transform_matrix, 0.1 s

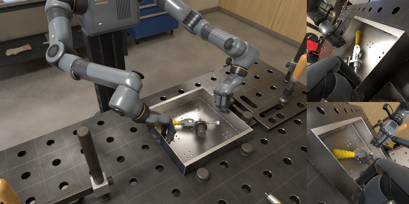R 727 -102 52, 31 1 -95, 1 100 1, 1, tips 15 40 123, 24 58 126, 6 59 126, -14 59 122. L 724 197 58, 32 0 -95, 0 100 0, 1, tips 15 -40 122, 24 -57 126, 6 -58 126, -14 -58 122. Camera 1157 -381 691, -64 37 -67, 50 87 0
right matrix: -0.950 0.005 0.312 0.727 0.007 1.000 0.006 -0.102 -0.312 0.008 -0.950 0.052; gripper: 0.001; thumb: 0.015 0.040 0.123; index: 0.024 0.058 0.126; middle: 0.006 0.059 0.126; ring: -0.014 0.059 0.122
left matrix: -0.948 -0.004 0.317 0.724 -0.003 1.000 0.003 0.197 -0.317 0.001 -0.948 0.058; gripper: 0.001; thumb: 0.015 -0.040 0.122; index: 0.024 -0.057 0.126; middle: 0.006 -0.058 0.126; ring: -0.014 -0.058 0.122

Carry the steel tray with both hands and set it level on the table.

right matrix: -0.950 0.006 0.313 0.727 0.008 1.000 0.004 -0.102 -0.313 0.007 -0.950 0.048; gripper: 0.007; thumb: 0.015 0.034 0.122; index: 0.025 0.064 0.125; middle: 0.006 0.063 0.125; ring: -0.014 0.064 0.122
left matrix: -0.948 -0.003 0.319 0.723 -0.003 1.000 0.003 0.195 -0.319 0.002 -0.948 0.056; gripper: 0.007; thumb: 0.016 -0.034 0.122; index: 0.025 -0.064 0.125; middle: 0.006 -0.062 0.125; ring: -0.014 -0.062 0.122
